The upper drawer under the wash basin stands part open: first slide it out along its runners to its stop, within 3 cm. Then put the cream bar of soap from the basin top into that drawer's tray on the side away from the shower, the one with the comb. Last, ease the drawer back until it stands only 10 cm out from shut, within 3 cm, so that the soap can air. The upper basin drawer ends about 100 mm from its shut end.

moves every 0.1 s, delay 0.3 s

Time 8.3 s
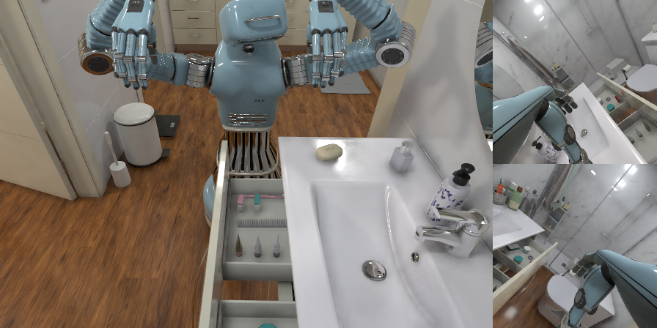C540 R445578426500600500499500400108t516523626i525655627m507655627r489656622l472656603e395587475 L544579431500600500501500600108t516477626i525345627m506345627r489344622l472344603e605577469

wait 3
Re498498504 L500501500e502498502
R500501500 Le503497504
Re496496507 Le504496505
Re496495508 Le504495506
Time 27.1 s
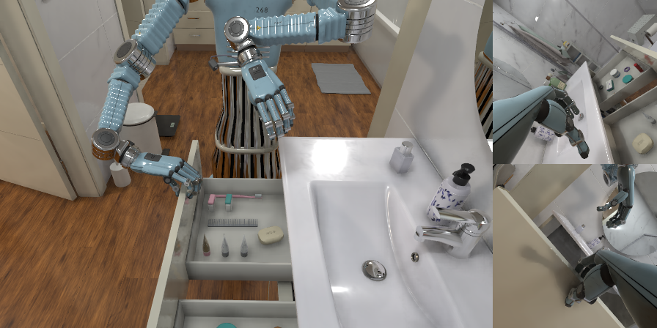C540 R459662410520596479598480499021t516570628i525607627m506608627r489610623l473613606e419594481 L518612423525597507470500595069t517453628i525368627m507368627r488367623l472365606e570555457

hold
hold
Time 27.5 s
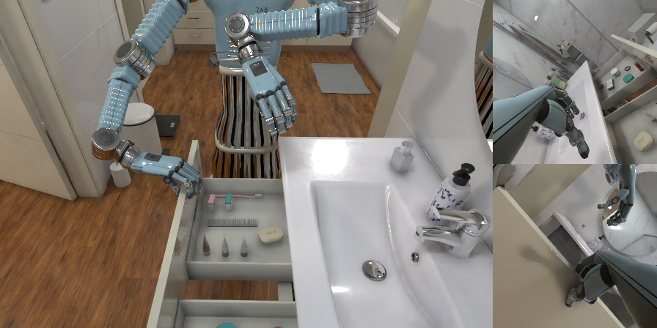C540 R459662410520596479598480500021t516570628i524607627m506608627r489610623l472613606e419594481 L518611423525597508470500595069t517453628i525368627m507368627r488367623l472365606e570553456

R511500500
R520500500
R527500500e501503502 L501500500
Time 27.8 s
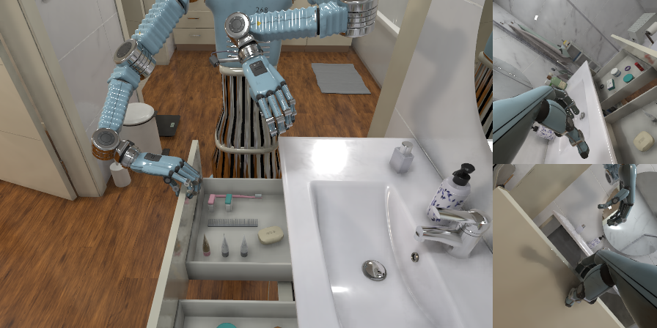C540 R459662410519596479598480499021t516570628i524606627m506608627r489609622l472613606e419594481 L518611423525596508470500595069t517453628i525368627m507368627r488367623l472365606e570553456

R534500500e503503500 L502500500
R537500500
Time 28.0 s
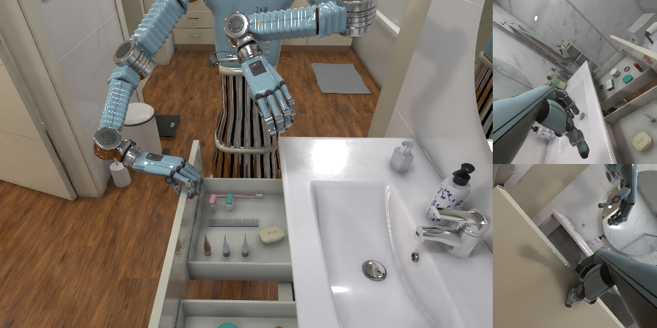C540 R462662410519596479598480499021t516570628i524606627m506607627r489609622l472613606e418595482 L517611423525596508470500595069t517453628i525368627m507368627r488367623l472365606e569553456

R538500499
R538500499
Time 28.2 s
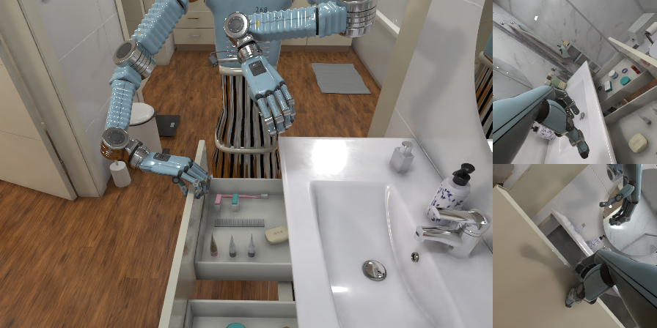C540 R468662410519596479598480499021t516570628i524606627m506607627r489609622l472613606e419595482 L518611423525596508470500595069t517453628i525368627m507368627r488367623l472365606e569553456

R538500499
R537500499 L500500500
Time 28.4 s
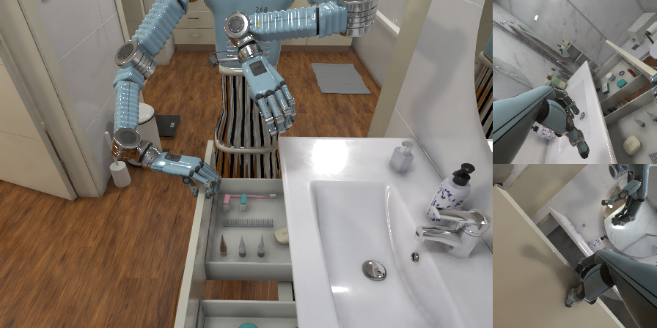C540 R476662410519596479598480499021t516570628i524606627m506607627r489609622l472613606e420596482 L518611423525596508470500595069t517453628i525368627m507368627r488367623l472365606e570553456

R536500500 L500500500
R536501500
